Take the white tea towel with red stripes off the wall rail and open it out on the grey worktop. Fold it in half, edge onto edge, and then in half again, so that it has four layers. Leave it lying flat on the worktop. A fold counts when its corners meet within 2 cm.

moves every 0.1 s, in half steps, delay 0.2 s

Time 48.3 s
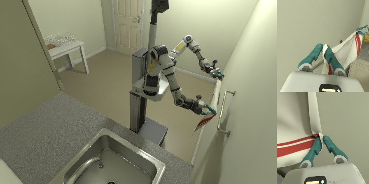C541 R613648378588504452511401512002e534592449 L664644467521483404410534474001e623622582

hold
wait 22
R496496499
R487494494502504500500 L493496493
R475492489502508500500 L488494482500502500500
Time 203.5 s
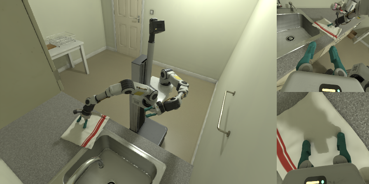C541 R393729413458579455426500568072e484652438 L517681405407535487485496599036e600682480

R450504499500516500500
R452504499500516500500
R458504500500516500500
R469504502
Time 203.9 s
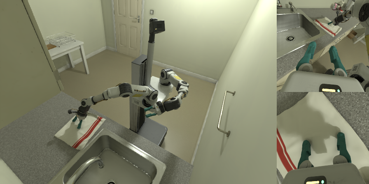C541 R383729413454579460435500576072e479660437 L517681405407535487485496599036e600682480

R484504500500506502500
hold
hold
R500504500500500500500
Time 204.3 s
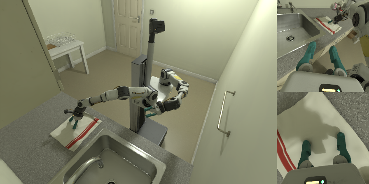C541 R378729413451579463439500580072e478663436 L517681405407535487485496599036e600682480

R495504505
R490504511
R484504516
R481504518
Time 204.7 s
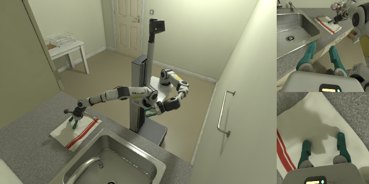C541 R377729414451579463439500580072e477664437 L517681405407535487485496599036e600682480

R483504518
R488504516
R493504509
hold
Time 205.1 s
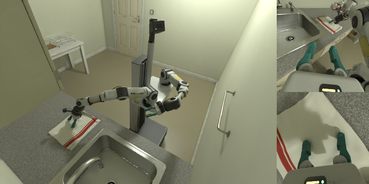C541 R374729417451579463440500580072e475667439 L517681405407535487485496599036e600682480

hold
hold
R502480502500500500490
R502456498500500500490
R510438475500504502490
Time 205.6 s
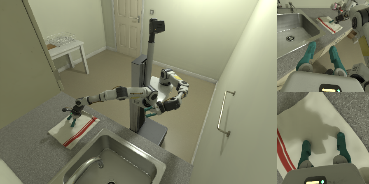C541 R373729417451579463440500580072e474667440 L517681405407535487485496599036e600682480

R519442448497510504500
R529460423497514508461
R531478409495516507500
R533488406495518507500
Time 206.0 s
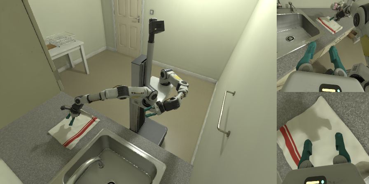C541 R375718411448577464443500582057e480661435 L517681405407535487485497599036e600682480

R534492404495518507500
R531498405497514508500
R529504407497510506500
R522512426
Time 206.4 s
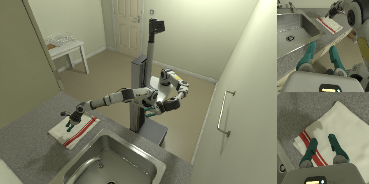C541 R381716391440573468453500588030e488662424 L517681405407535487485496599036e600682480

R516512446
R510506473
R505500491
hold
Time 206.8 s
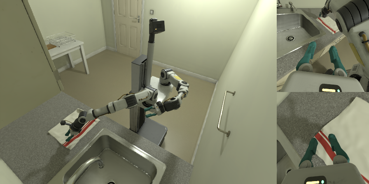C541 R385719377438572470456500590030e490668419 L517681405407535487485496599036e600682480

hold
hold
Re501514492
Re504526484
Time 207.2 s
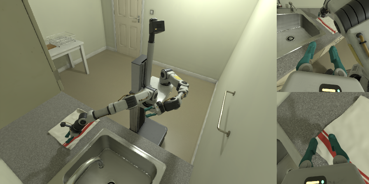C541 R385719376438572470456500590030e490668419 L517681405407535487485496599036e600682480

R502498502e509534481
Re509538481
Re506540483
R502498502502500502504e506540485
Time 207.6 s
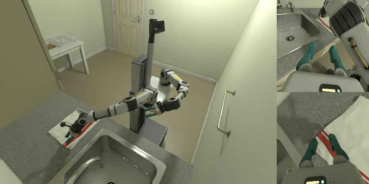C541 R385719376438572470456500590030e492673416 L517681405407535487485496599036e600682480

R509498495505500505500e510534483
R516500488513500508500
R523502479521500511500
R528504476528500514500
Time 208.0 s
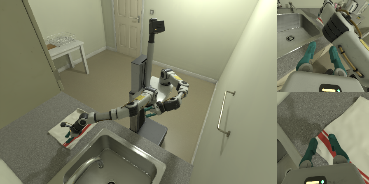C541 R386719375436572473456495590034e495679412 L517681405407535487485496599036e600682480

R532506470532500515500
R532506470530500516500
R523520479521500511500
R511536491511500506500
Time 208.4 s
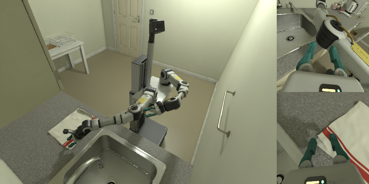C541 R392720369429569487458473586034e501685408 L517681405407535487485496599036e600682480

R504536501
R501524504
R495510507
R484504514
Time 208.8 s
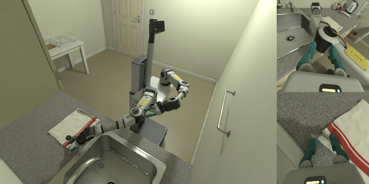C541 R394727367427568491458467585034e502689407 L517681405407535487485496599036e600682480

R475504521
R469506522
R475506517
R486504510
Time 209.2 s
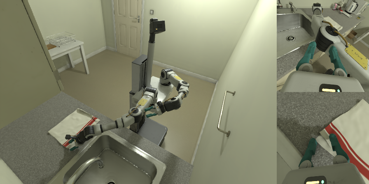C541 R391727370428568490458467585034e499689409 L518681405407534487485496599036e600682480

hold
hold
R493504505
hold
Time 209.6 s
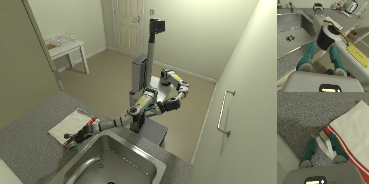C541 R389727370428569490458468585034e498689409 L517681405407535487485496599036e600682480

R491502505508496503500
R489500507514490504500
R488500511516488502500
R488500512514490502500
R490500513
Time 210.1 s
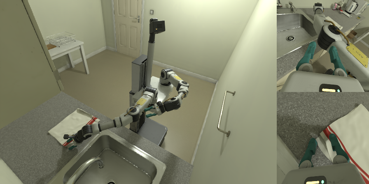C541 R388726371428568490453462580035e496689410 L517681405407535487485496599036e600682480

R492502511504498503500
R495502507
hold
hold
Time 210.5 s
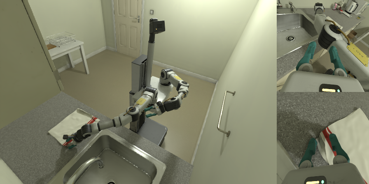C541 R388726372427568491451459577034e496688410 L517681405407535487485496599036e600682480

R497504506491502495492
R497508506479502491500e497494504
R499508504473502488500e497492504
R500510502471504488500
R500510502474504486500
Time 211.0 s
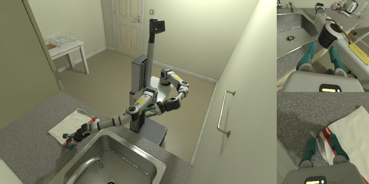C541 R387727372430570485450468581034e496687411 L517681405407535487485496599036e600682480

R499508504474502486500
R499508504479502489500
R500506502483502494500
hold
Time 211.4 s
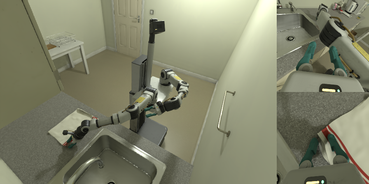C541 R387728372436572472450488586026e494683412 L517681405407535487485496599036e600682480

R500504502496500497500
hold
hold
hold
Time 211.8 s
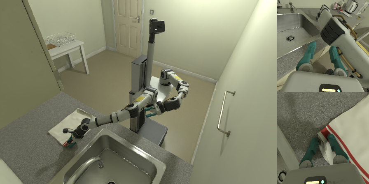C541 R387728372438572468450495587027e494682412 L517681405407535487485496599036e600682480

R502504500502500500490
R502504500502500500490
R502504500502500500490
hold
R502504500500500500500
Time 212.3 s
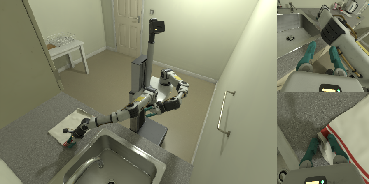C541 R387728372438572469450495587026e494682412 L517681405407535487485496599036e600682480

R499502506500500500491
R499502506500500500491
R500502502500500500495
hold
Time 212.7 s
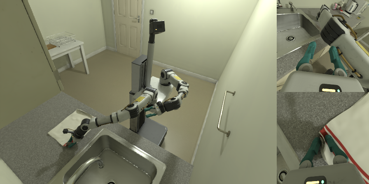C541 R387729372438572469450495587008e494682412 L517681405407535487485496599036e600682480

hold
hold
hold
hold
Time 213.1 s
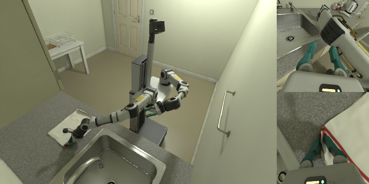C541 R387729372437572469451494587003e494682412 L517681405407535487485496599036e600682480

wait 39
R498486512496500497500
R492470527492502497500
R481454550492504497500
R475448565494504499500e486476514
R471450575496506501500e483472518
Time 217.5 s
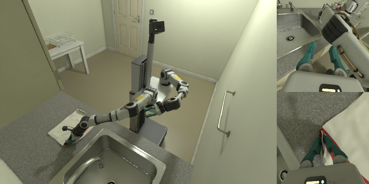C541 R385724377438571467452498588003e493678414 L517681405407535487485496599036e600682480

R471456579495506503500e483464522
R473466581497506504500e483468524
R476476586499506504500
R478480590499506504500
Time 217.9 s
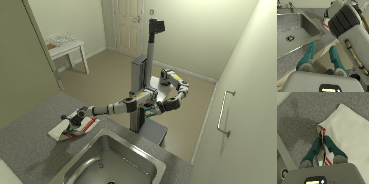C541 R379715393436569468455500589003e490671418 L517681405407535487485496599036e600682480

R479480590497506504500
R485480591497506504500e486468528
R494474590497506504500e492462529
R506466586499506504500
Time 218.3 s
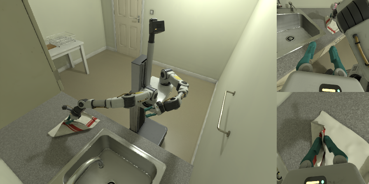C541 R375712411433567470459500591003e488666423 L517681405407535487485496599036e600682480

R517462583500506502500e509454523
R521460580500506502500e512446530
R523460580499506504500e512450530
R529468583499506504500e517458523
